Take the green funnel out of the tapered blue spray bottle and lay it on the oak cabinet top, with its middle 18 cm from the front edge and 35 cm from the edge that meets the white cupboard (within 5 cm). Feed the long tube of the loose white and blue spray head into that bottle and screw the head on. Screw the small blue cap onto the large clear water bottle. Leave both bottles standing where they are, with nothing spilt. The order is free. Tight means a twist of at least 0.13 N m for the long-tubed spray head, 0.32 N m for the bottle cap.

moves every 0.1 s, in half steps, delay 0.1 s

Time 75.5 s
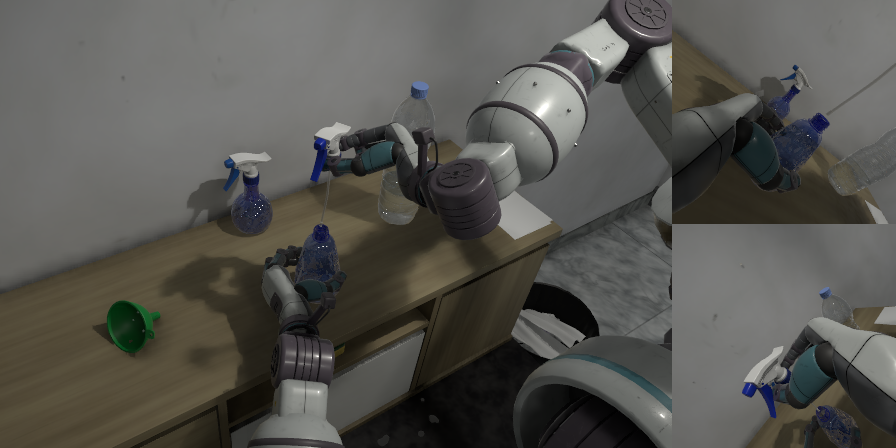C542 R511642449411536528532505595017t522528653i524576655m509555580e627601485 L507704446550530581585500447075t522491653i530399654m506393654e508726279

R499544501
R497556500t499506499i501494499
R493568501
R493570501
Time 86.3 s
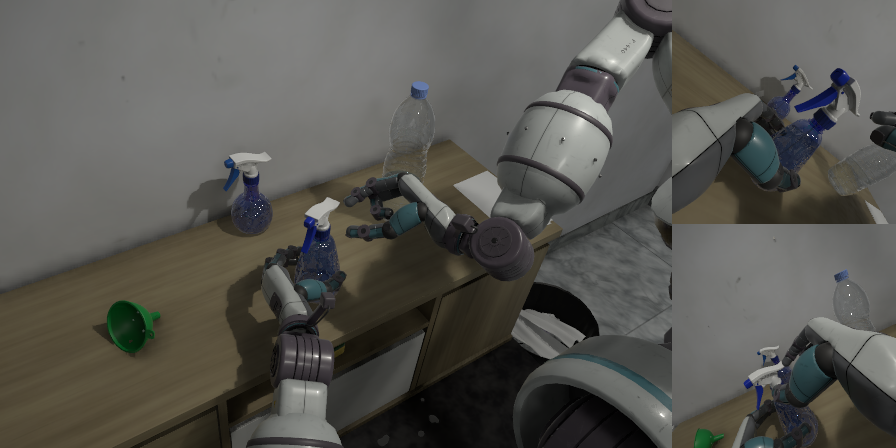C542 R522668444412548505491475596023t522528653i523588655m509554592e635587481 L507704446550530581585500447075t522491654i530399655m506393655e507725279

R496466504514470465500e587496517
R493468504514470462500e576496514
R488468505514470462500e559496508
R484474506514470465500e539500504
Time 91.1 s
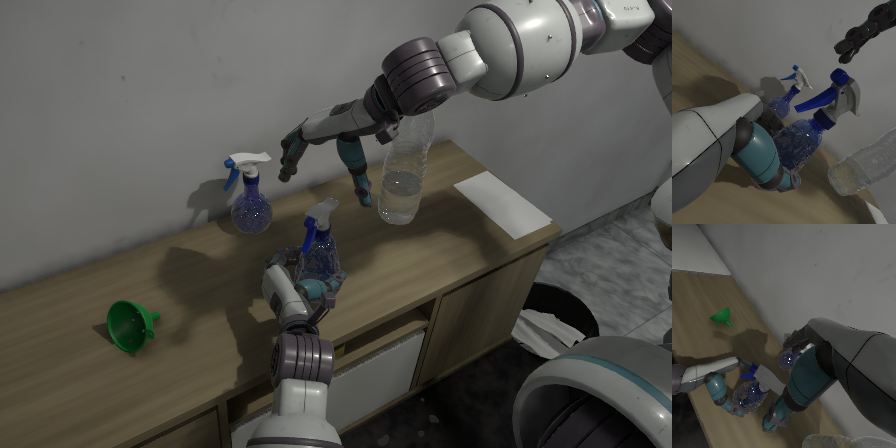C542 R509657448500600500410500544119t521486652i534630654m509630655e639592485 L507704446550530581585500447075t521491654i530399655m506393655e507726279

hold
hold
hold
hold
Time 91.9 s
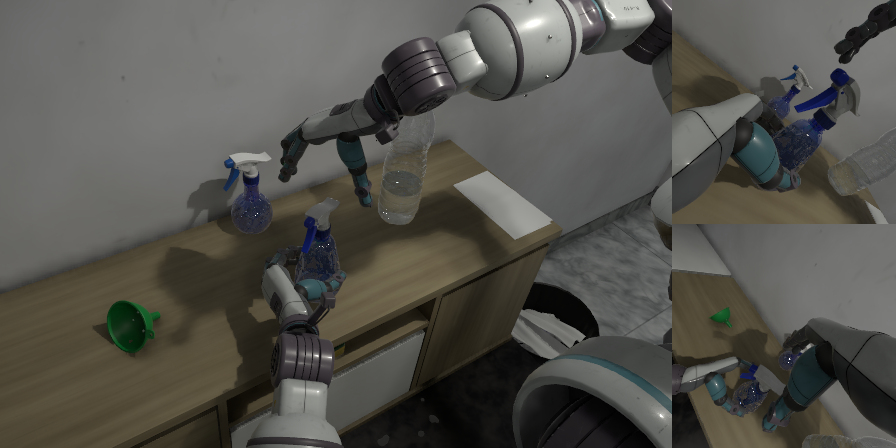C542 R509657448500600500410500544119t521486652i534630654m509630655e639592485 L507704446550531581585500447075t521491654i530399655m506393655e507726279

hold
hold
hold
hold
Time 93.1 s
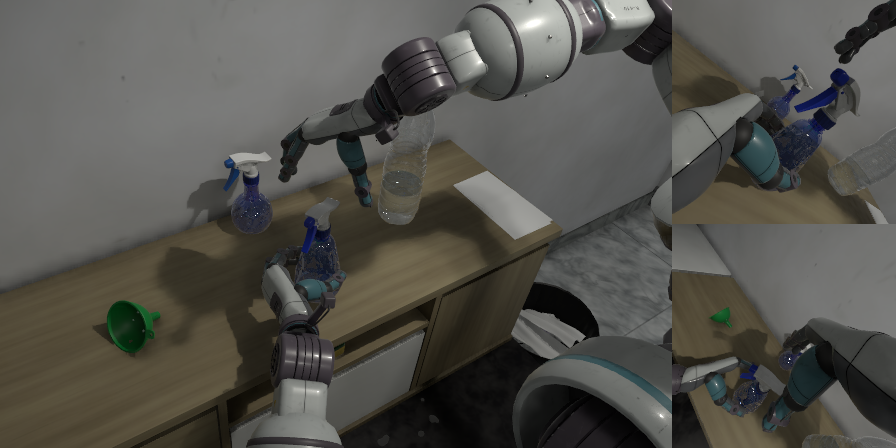C542 R509657448500600500410500544119t521486652i534630654m509630655e639592485 L507704446550530581585500447075t521491654i530399655m506393655e507726279

hold
hold
hold
hold
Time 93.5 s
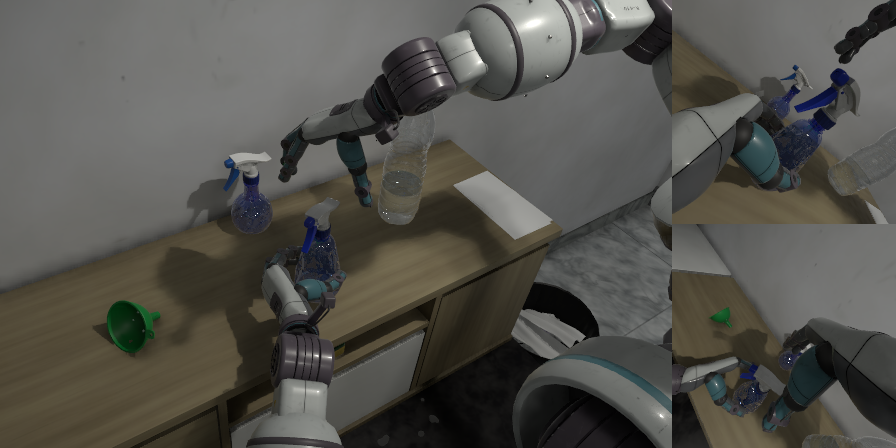C542 R509657448500600500410500544119t521486652i534630654m509630655e639592485 L507704446550530581585500447075t521491654i530399655m506393655e507726279

hold
hold
hold
hold
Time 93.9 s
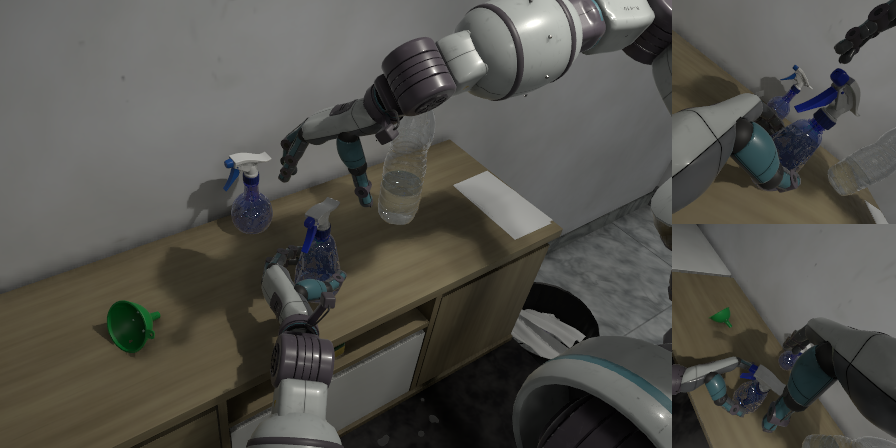C542 R509657448500600500410500544119t521486652i534630654m509630655e639592485 L507704446550530581585500447075t521491654i530399655m506393655e507726279

hold
hold
hold
hold
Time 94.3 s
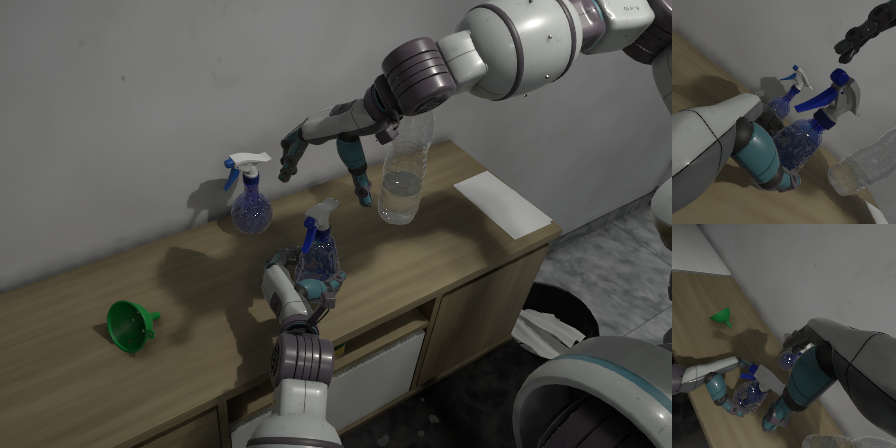C542 R509657448500600500410500544119t521486652i534630654m509630655e639592485 L507704446550530581585500447075t521491654i530399655m506393655e507726279

hold
hold
hold
R500512500500502500500t500508502i500495501m500498500
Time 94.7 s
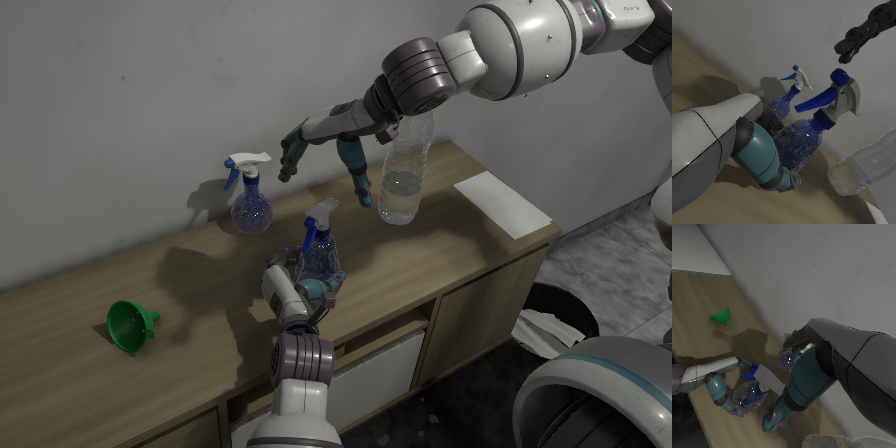C542 R509657448500600500410500544119t521486652i534630654m509630655e639592485 L507704446550530581585500447075t521491654i530399655m506393655e507726279

R500526500500504500500t500511502i500491501m500494500
R499532499500504500500t500514502i500489501m500491500
R499530499500504500500t500512500i500489500m500489500
R500530500500504500500t500509500i500490500m500489500
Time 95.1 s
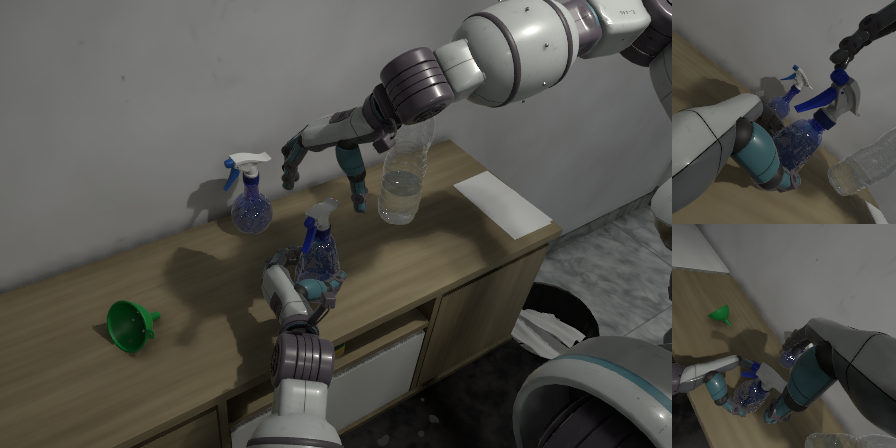C542 R509661448500600500411500546106t522496654i534621655m509624655e638593485 L507704446550531581585500447075t521491654i530399655m506393655e507726279

R501532501500504500500t500508500i500490500m500489500
R501532501500504500500t500509500i500489500m500489500
R500528500500504500500t500503500i500496500m500495500
R500516500t500502500i500496500m500495500e496500498
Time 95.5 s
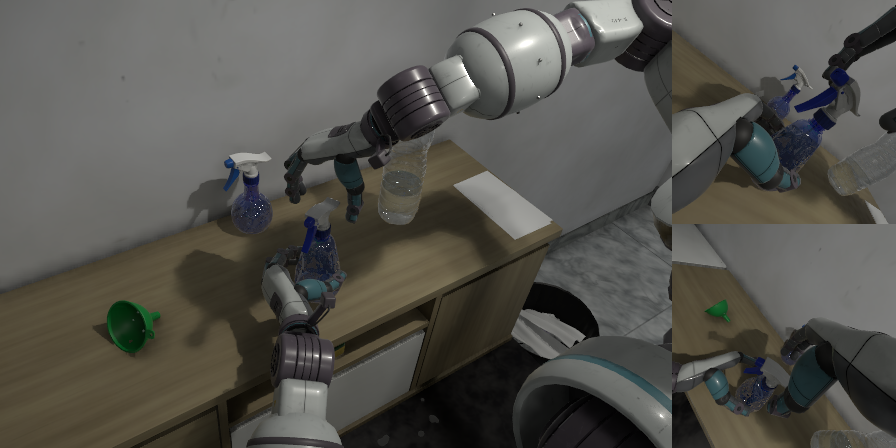C542 R509667448500600500412500548081t522508654i533608655m509611655e636596486 L507704446550531581585500447075t521491654i530399655m506393655e507726279

R500506500t500502500i500496500m500495500
hold
Ri500496500m501495500
Rt500503500i500495500m501495500
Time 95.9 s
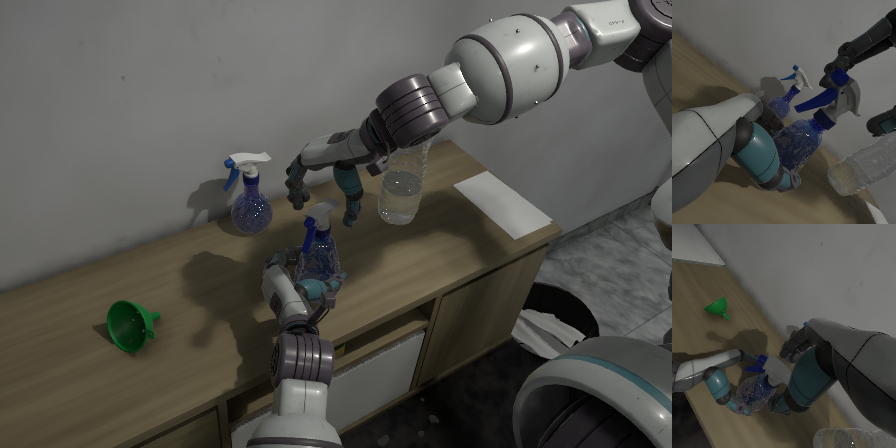C542 R509669448500600500413500549072t522511654i533602655m509604655e636596486 L507704446550531581585500447075t521491654i530399655m506393655e507726279

Ri500495500m500495500
Rt500503500i500495500m500495500
Rt500503500i500495500m500494500
Rt500504500i500495500m500494500
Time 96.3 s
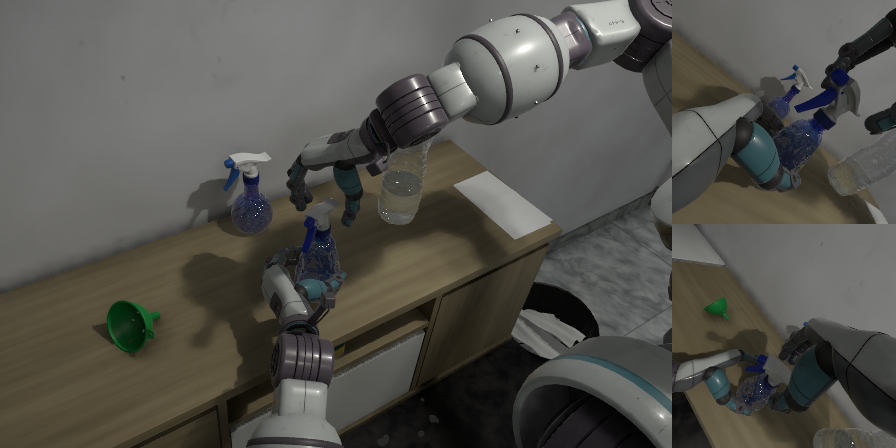C542 R509669448500600500413500549064t522514654i533597655m509599655e636596486 L507704446550531581585500447075t521491654i530399655m506393655e507726279

Ri500494500m500494500
Rt500504500i500494500m500494500
Rt500505500i500494500m500494500
Ri500494500m500494500
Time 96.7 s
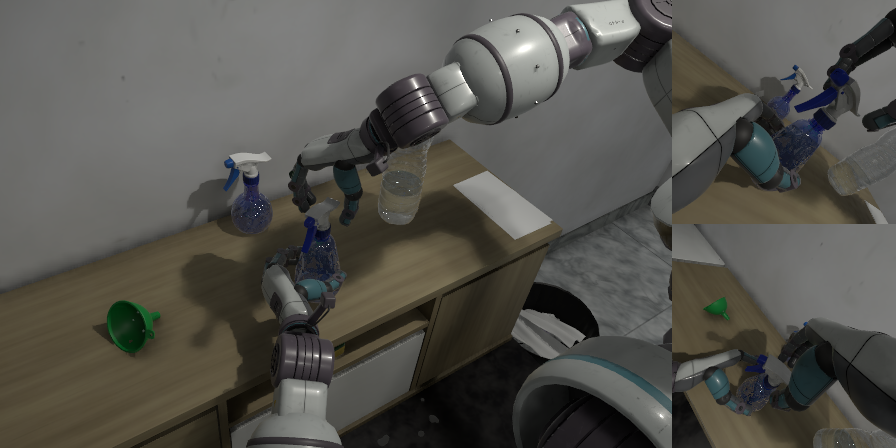C542 R509669448500600500413500549053t522518654i533590655m509591655e636596486 L507704446550530581585500447075t521491654i530399655m506393655e507726279

Rt500505500i500494500m500494500
Rt500506500i500494500m500494500
Rt500506500i500494500m500494500
Rt500506500i500494500m500494500
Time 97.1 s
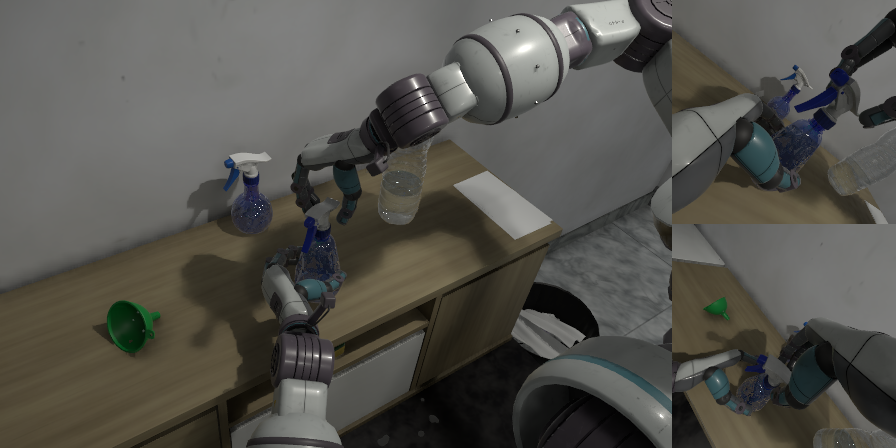C542 R509669448500600500413500549039t522523654i533583655m509584655e636596486 L507704446550530581585500447075t521491654i530399655m506393655e507726279

Rt500507500i500494500m500494500
Rt500507499i500499499m500500499
Rt500507499
Rt500506499
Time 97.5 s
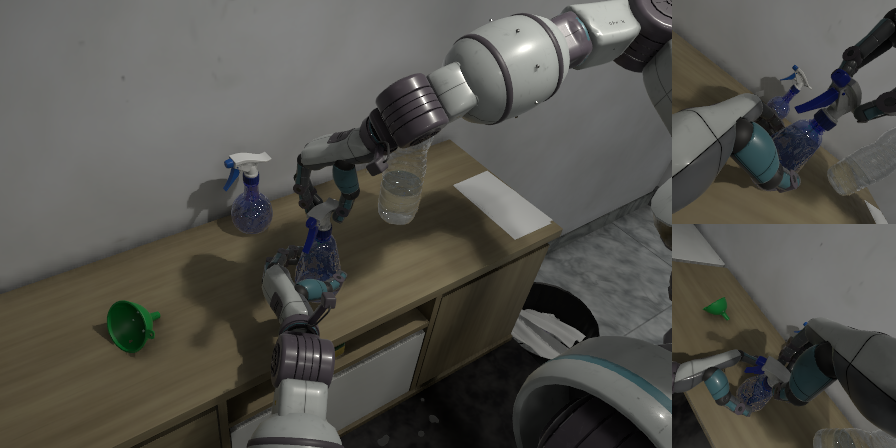C542 R509669448500600500413500549026t522531654i534577655m509578655e636596486 L507704446550530581585500447075t521491654i530399655m506393655e507726279

Li499509499m501505500
Rt500501500i500499500m500498500
Rt500507498i499495499m500495498
Rt501514496i499492498m499492497
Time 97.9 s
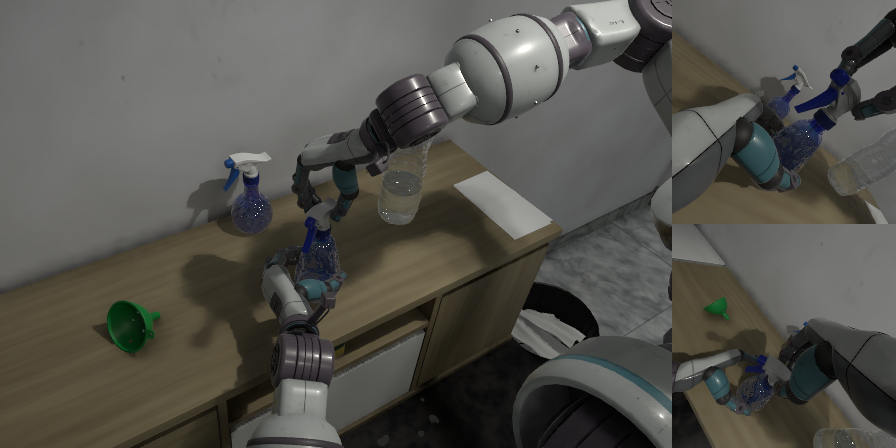C542 R509669448500600500413500549025t522535653i534580654m509581654e636596486 L507704446550530581585500447075t521491654i530399655m506393655e507726279

R500500500500504500500t501516496i499491498m499492497
R500500500500518500500m499491497
R500498500500536500500
R499500499500560500500i499492497e452480471
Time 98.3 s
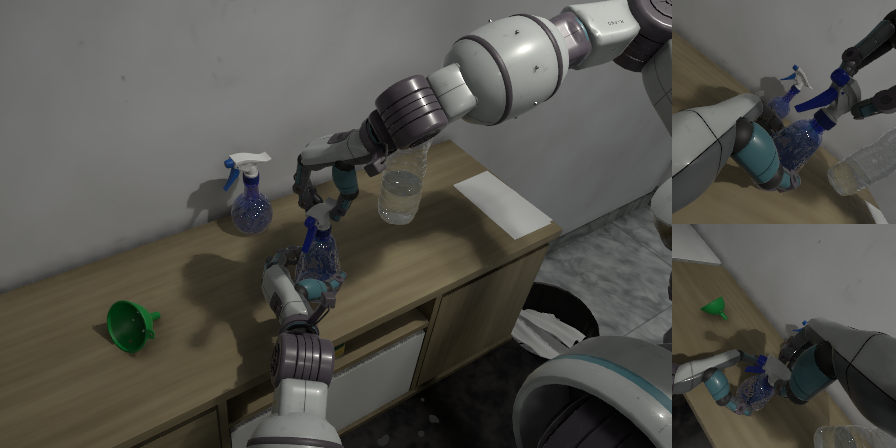C542 R509669448500600500416500554022t522537653i534578655m509579654e635595485 L507704446550531581585500447075t521491654i530399655m506393655e507726279

R499500499501580499500e430496469
R497500497501590499500
R496500498501592499500 Lt501485499
R497500500503592497500
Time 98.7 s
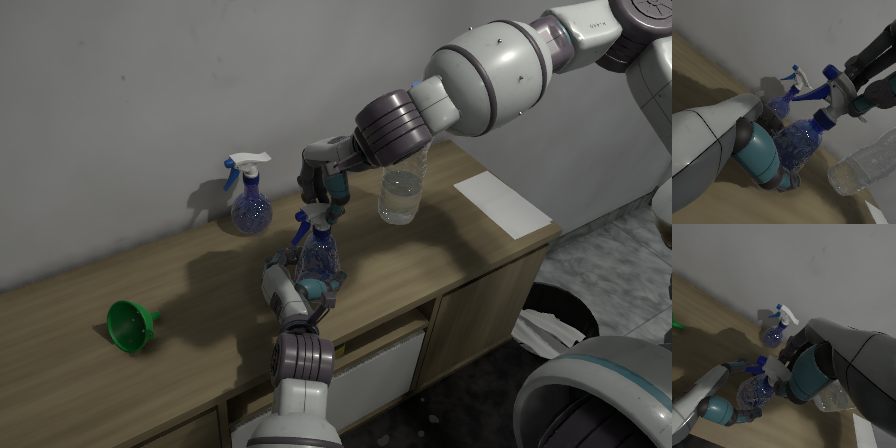C542 R509669448499600499461501592022t521536653i534577654m509579654e618593476 L507704446550531581585500447075t521491654i530399655m506393655e507725279

R497500500503590497500
R497500500503590497500
R497500500501592499500e426536465
R499500501501592499500e432550473
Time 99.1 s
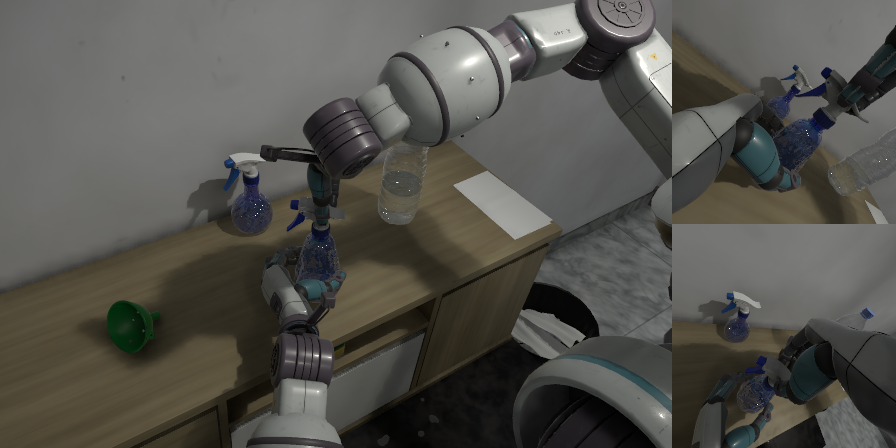C542 R508669448499600500516501599022t521536653i534577654m509579654e606593469 L507704446550531581585500447074t522490653i530399655m506393655e507725279

R500500503500590497500e440534468
R500500503502590496500e449498451
R500500500502590496500e455478443
R499500499501590499500t503516495e464478449
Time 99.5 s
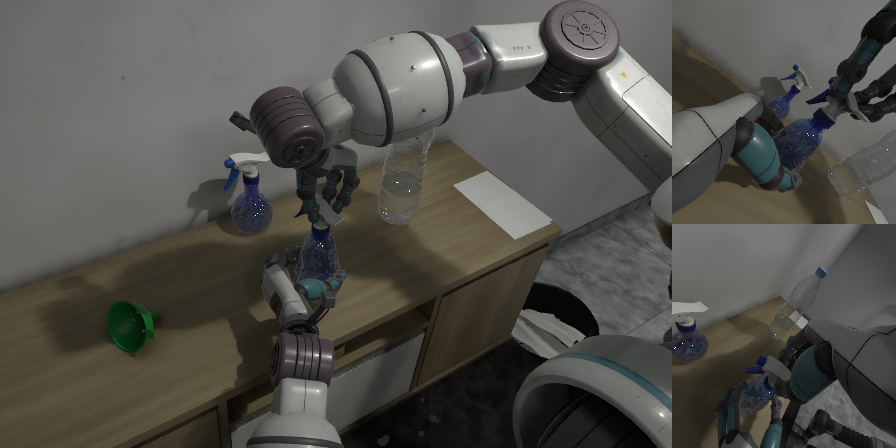C542 R508670448499600500573501569021t521536653i534577654m509579654e595599462 L507704446550531581585500447075t523490653i530399655m506393655e507725279

R499500501500592500500e472490464
R498500504499592499500e478506479
R498500504499590499500
R500500503499590499500e502548531
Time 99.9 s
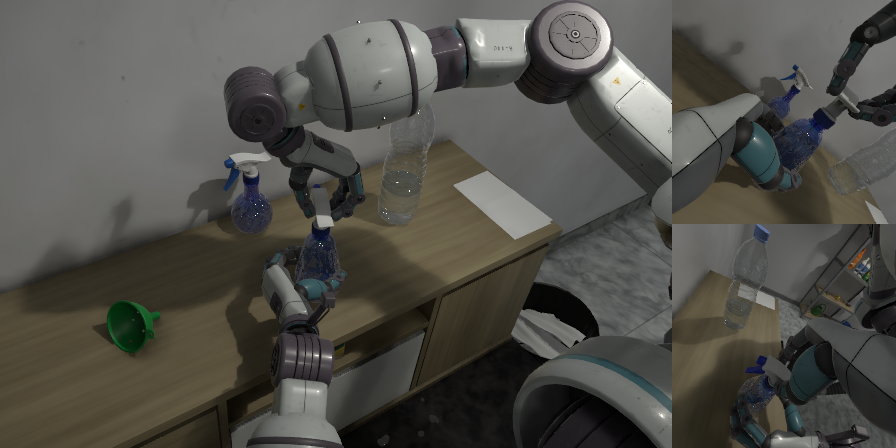C542 R508670448500600501600500510021t521536652i534577654m509579654e589596454 L507704446550531581585500447074t523490653i530399655m506393655e507725279

R500500503500588500500e518566554
R503500506497574500500e520572560 Lt498485499i499510499m500505500
R501498504497554500500e521562549
R500498503497530500500
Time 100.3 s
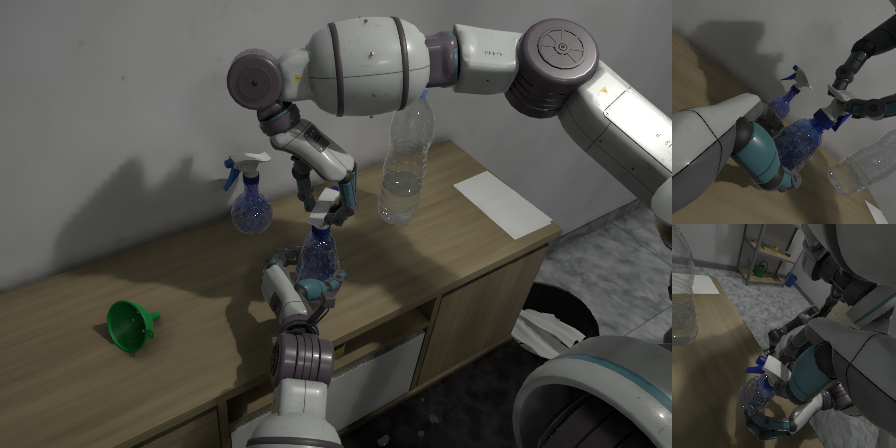C542 R508670448500600501588500452021t522536652i534577654m509579654e591607463 L507704446550531581585500447075t523491653i530399655m506393655e507725279

L499502499
R500498500
hold
hold
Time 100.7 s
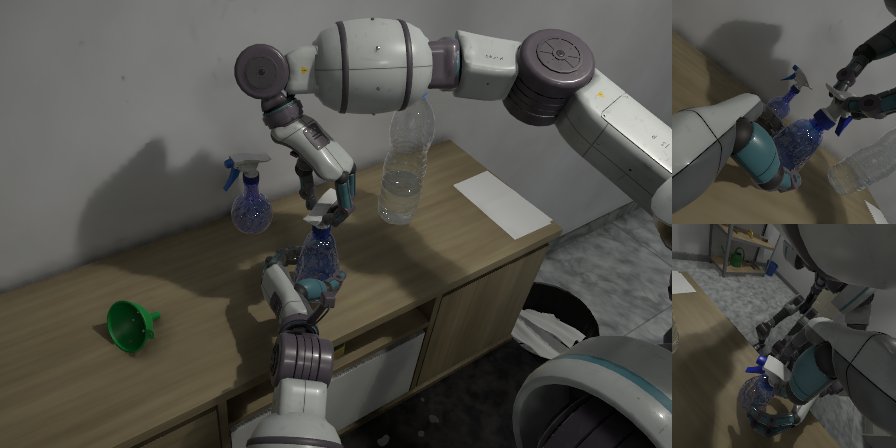C542 R508670449500600500581500441022t522536652i534577654m509579654e592612466 L507704446550531581585500447075t522491653i529399655m506393655e507725279

hold
hold
hold
hold
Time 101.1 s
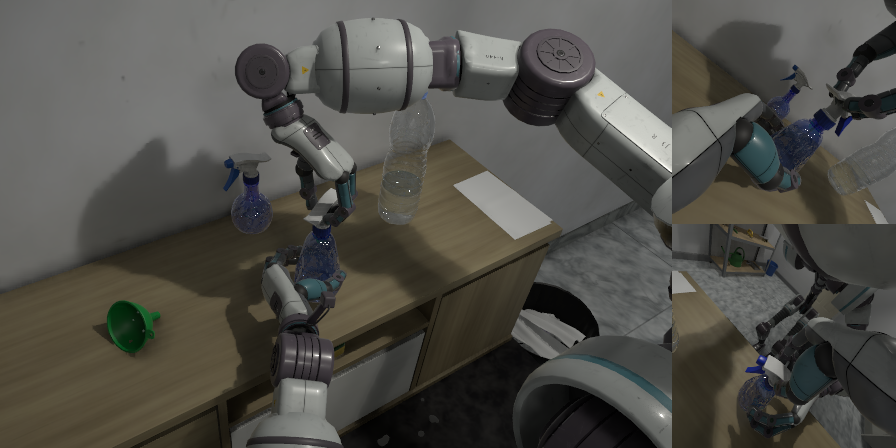C542 R508670449500600499581499441022t522536652i534577654m509579654e593612466 L507704446550531581585500447075t522491653i529399655m506393655e507725279

hold
Rt502514497i499493498m500494498
Rt501506499i499497499m500497499
Rt500499500i500501500m500501500
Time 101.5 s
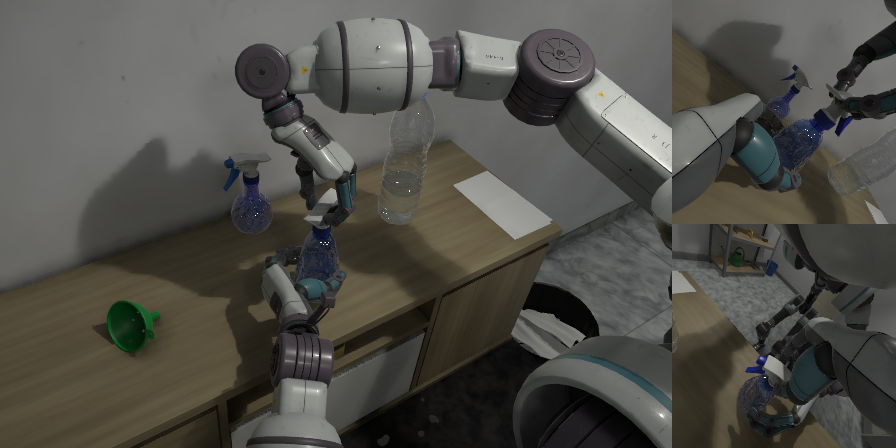C542 R508670449500600499581499441022t522536653i534578654m509579654e592612466 L507704446550531581585500447075t522491653i529399655m506393655e507725279

Lt497485499i500510499
Ri500501500m500501500
Rt500499500m500501500
Rt500498500i500502500m500502500
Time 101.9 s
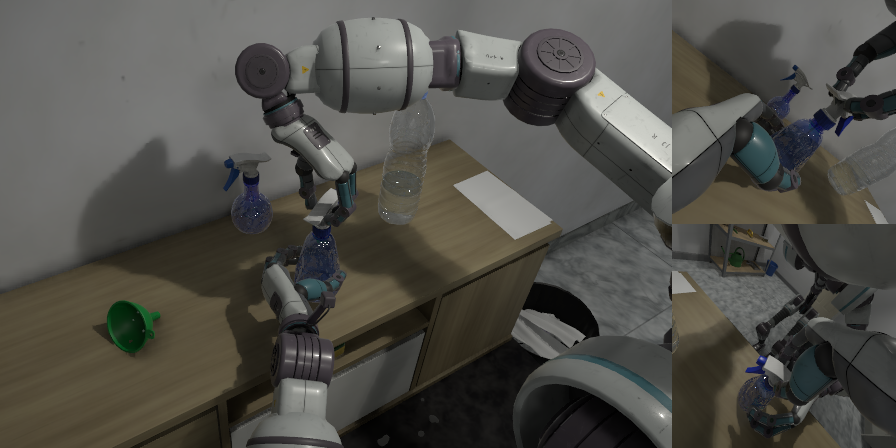C542 R508669449500600500581499441025t521534653i534579654m509581654e593612466 L507704446550531581585500447075t522491653i530399655m506393655e507725279

Rt500493500i500507500m500507500
Rt500493500i500511500m500508500
Rm500506500
Ri500504500
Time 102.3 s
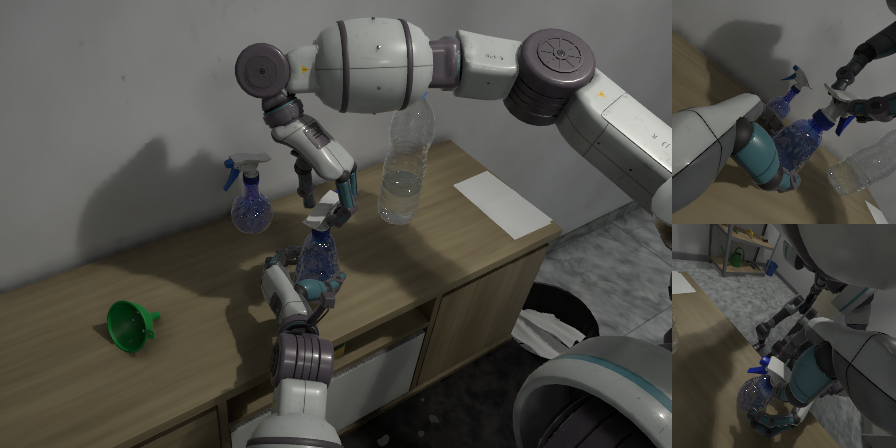C542 R508669449500600500581499441037t521529653i534586654m509587654e593612466 L507704446550531581585500447075t521491653i530399655m506393655e507725279

hold
Ri500499500
R500490500i500499500
R499478501
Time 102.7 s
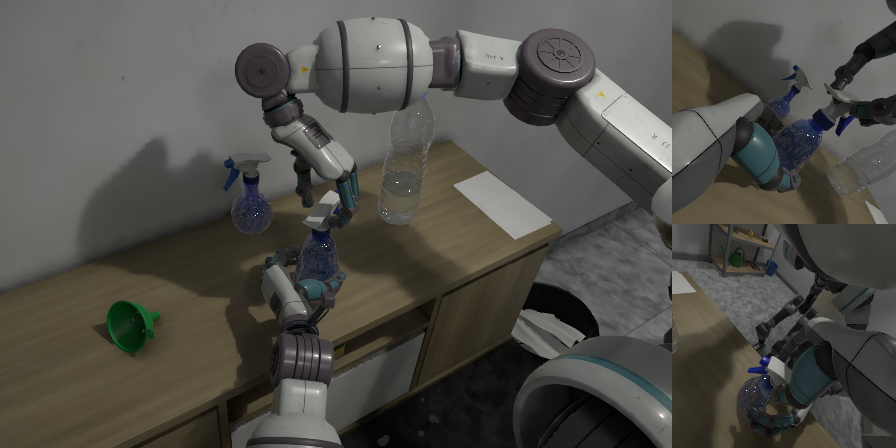C542 R508669449500600500581499441042t521527653i534590654m509589654e592612466 L507704446550531581585500447075t521491653i530399655m506393655e507725279

R499466501
R500464500500498500500e498468486
R500476500500474500500e489430456
R499488499500444500500e477406426
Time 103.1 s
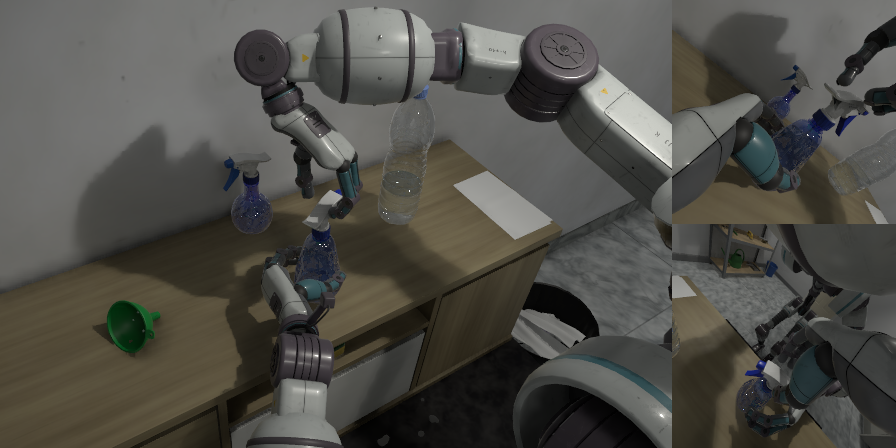C542 R508663449500600499581499442042t521527653i534589654m509589654e592608465 L507704446550531581585500447075t521491653i530399655m506393655e507725279

R499496496503422500500e476410418
R499498499503406500500e488432437 Lt500485500
R501502501501396499500
R501502501501392499500e517484506
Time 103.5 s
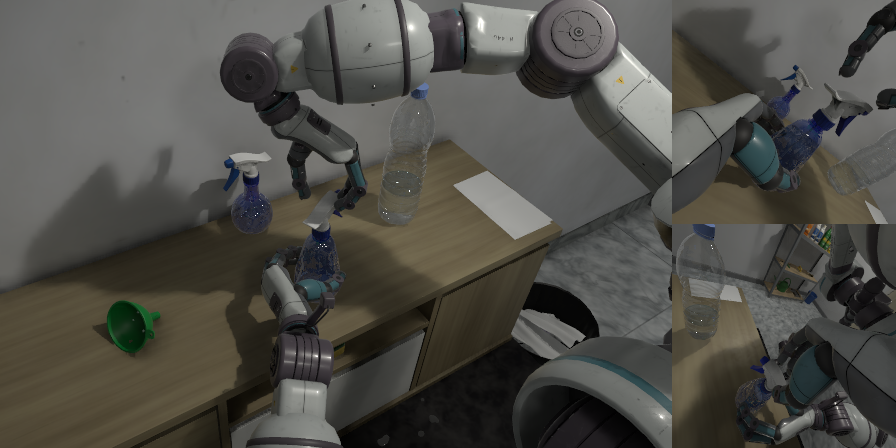C542 R508662448500600500599500489042t521527653i534589654m509589654e589591451 L507704446550530581585500447075t521491653i530399655m506393655e507725279

R501502499503390500500e530506541
R501502499501390501500e542522562
R500500500501390501500e550536574
R500500500501392501500
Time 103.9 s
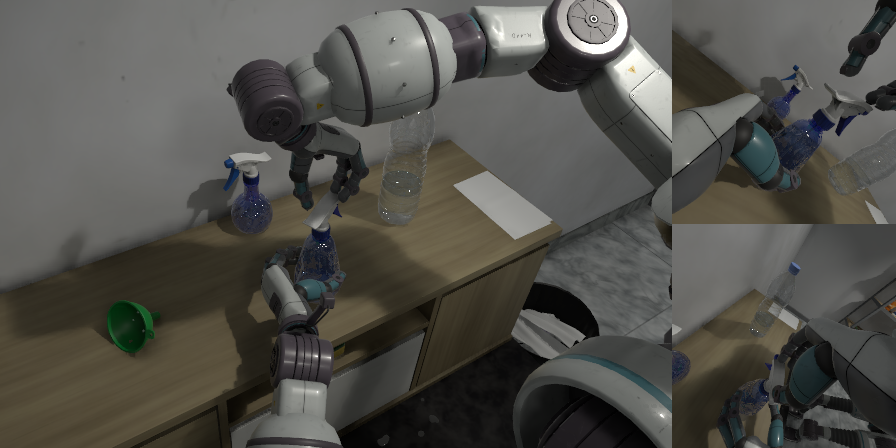C542 R508662448501600500578500562042t521527653i534589654m509589654e594591457 L507704446550530581585500447075t521491653i530399655m506393655e507725279

R501498499500392503500e572488554
R503498497500390503500
R503498497500390503500e589506567
R501500501500390503500
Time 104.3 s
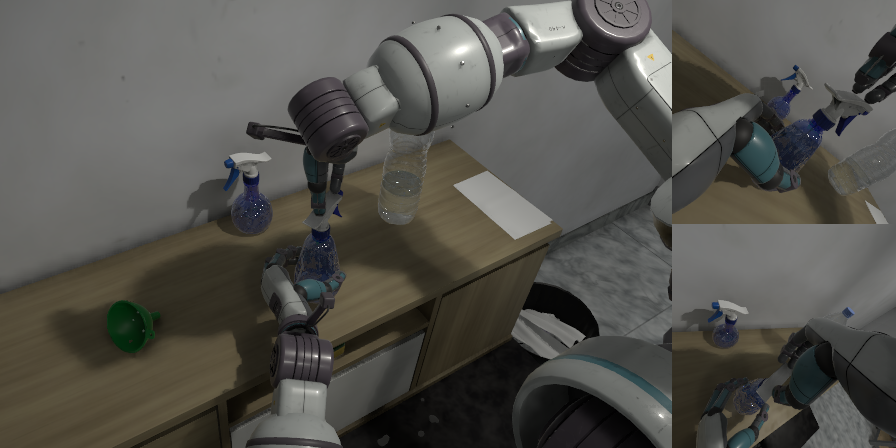C542 R508662448501600500512500599042t521527653i534589654m509589654e608592469 L507704446550530581585500447075t522491654i530399655m506393655e507725279

R503500503499392501500
R501500501497392503500
R501502499497400503500
R501516501498438504500
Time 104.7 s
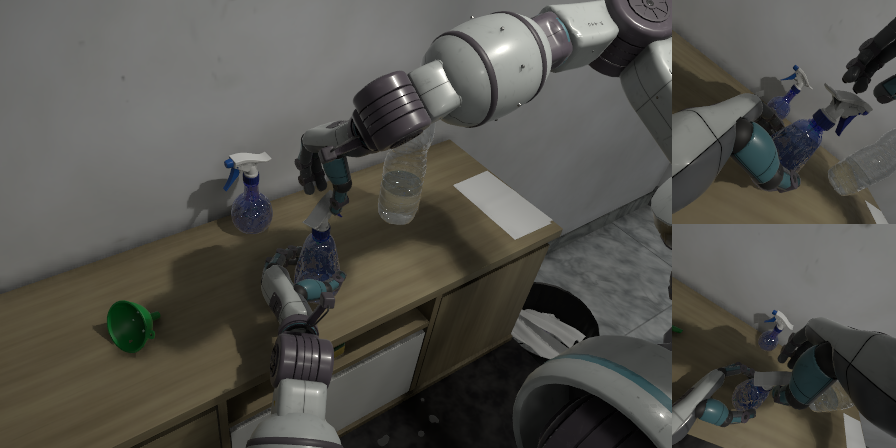C542 R509662448501600501439500579042t521527653i534589654m509589654e626597483 L507704446550531581585500447075t521491654i530399655m506393655e507725279

R499530501498476504500
R497538497
R497534497t500501500i500499500m500498500
R500518500t500504500i500496500m500495500
